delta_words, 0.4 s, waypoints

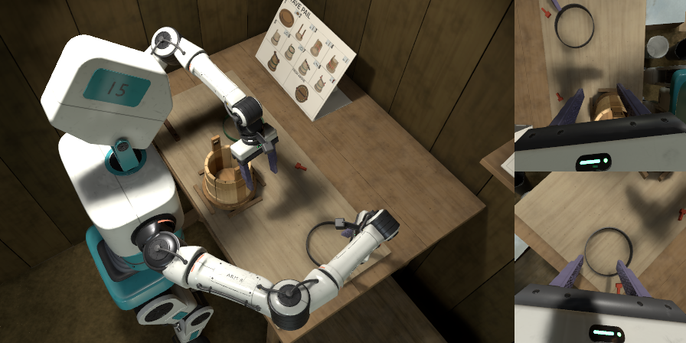R 250 1195 530, -20 96 20, 34 -12 93, 80. L 16 1099 715, 15 98 -13, -77 4 -64, 80. Base. Camera 1299, 0 83 56, 100 0 0

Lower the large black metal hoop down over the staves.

R right 53 down 33 near 11 tipnear 3 cw 14 tipleft 8 L right 51 down 83 near 18 tipnear 5 ccw 8 tipright 4 B500500500
